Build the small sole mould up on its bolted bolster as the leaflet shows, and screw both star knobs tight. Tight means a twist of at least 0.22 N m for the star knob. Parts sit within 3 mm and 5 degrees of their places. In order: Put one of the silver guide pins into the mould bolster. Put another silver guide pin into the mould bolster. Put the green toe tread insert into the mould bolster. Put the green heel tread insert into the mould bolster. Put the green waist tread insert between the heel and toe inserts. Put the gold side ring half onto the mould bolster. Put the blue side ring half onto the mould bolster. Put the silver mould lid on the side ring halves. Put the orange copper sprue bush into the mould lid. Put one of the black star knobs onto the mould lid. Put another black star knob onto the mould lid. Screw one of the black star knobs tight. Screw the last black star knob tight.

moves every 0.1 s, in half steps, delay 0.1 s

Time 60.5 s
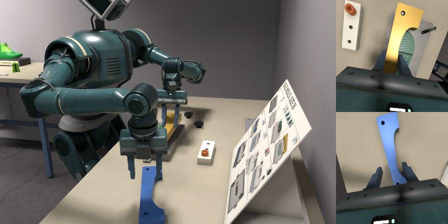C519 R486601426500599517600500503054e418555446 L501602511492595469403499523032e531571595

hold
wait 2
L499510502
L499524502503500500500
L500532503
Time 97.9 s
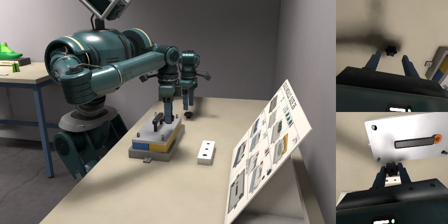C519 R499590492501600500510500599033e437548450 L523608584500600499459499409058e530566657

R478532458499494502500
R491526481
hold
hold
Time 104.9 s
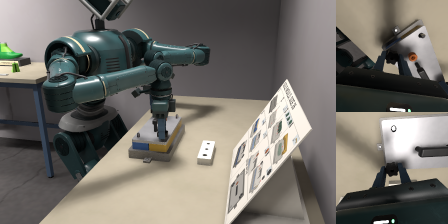C519 R496599486501600500510500599033e431553448 L487600545499600500544501410033e537551601

R497502500500612500500 L500500500500612500500
R498502499500616500500 L500502500500614500500
R498502499502616501500e500498500 L500502500500614500500
R498502499502614501500 L500502500500614500500
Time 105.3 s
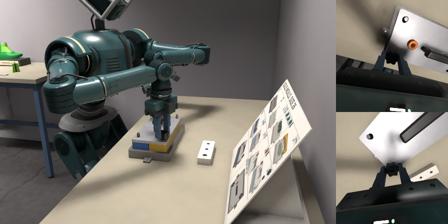C519 R496599486501600499578500562033e431553448 L487601545499600500465500406033e537551600

R498502499500614500500 L500502500500614500500
R498502499502614501500 L500502500500614500500
R498502499502616501500 L502502501500614500500
R496502499501616498500 L502502501500614500500
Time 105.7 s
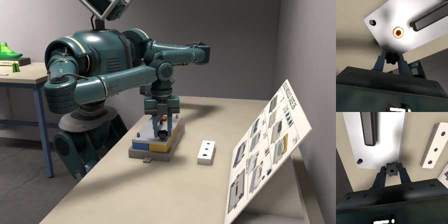C519 R496599486501600499600499496033e432553448 L487601545499600500412499452033e537550600

R496502499503616500500 L502502501500614500500
R496502499503616500500 L502502501500614500500
R496502499501616498500 L502502501500614500500
R496502499501616498500e494498498 L502502501500614500500
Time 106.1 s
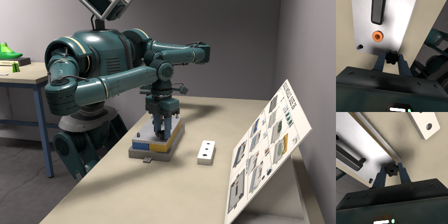C519 R496599486501600499556499417033e432555449 L487601545499600500409499542033e537549601

R496502499501616498500 L502502501500614500500
R496502499501616498500 L502502501500614500500
R496502499501614498500 L502502501500614500500
R494502501501614498500 L502502501500612500500
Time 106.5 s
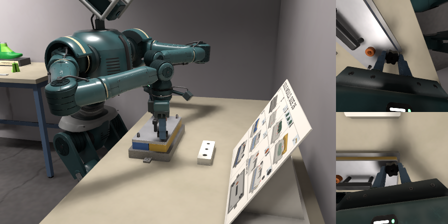C519 R496600486500600499487499401033e432555449 L487601545499600500460500592033e538549601

R494502501501614498500 L502502501500612500500
R494502501501616498500 L502502501500614500500
R496502502501616498500e494502498 L502502501500614500500
R496502502501616498500 L502502501500614500500
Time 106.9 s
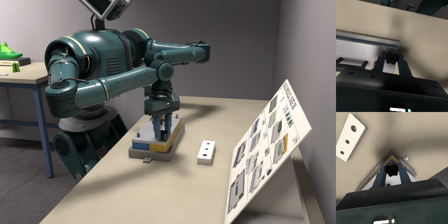C519 R496600486500600499413500451033e432556449 L487601545499600500549501587033e538548601

R496502502501614498500 L502502501500614500500
R496502502501614498500 L500502500500612500500
R496502502501614498500 L500502500500612500500
R496502502501606498500 L500502500500604500500
